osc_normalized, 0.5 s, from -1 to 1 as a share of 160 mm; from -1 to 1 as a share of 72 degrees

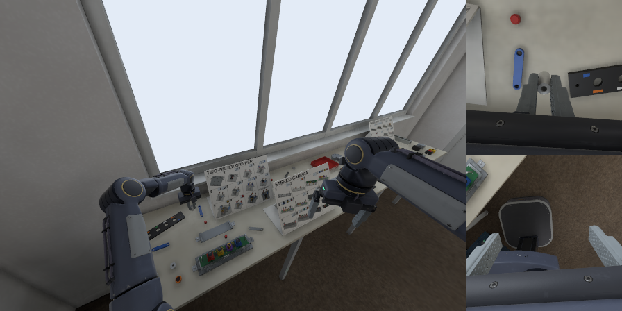R 400 -197 428, 0 0 -100, 0 -100 0, 110. L 564 386 97, -1 0 -100, -65 76 1, 15. Base. Camera 60 22 831, 81 20 -55, 24 -97 0

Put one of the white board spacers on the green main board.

[-0.002, 0.000, 0.001, 0.000, 0.000, 0.000, -1.00, -0.475, -0.317, 0.201, 0.000, 0.000, 0.142, 1.00, 0.000, 0.000, 0.000]
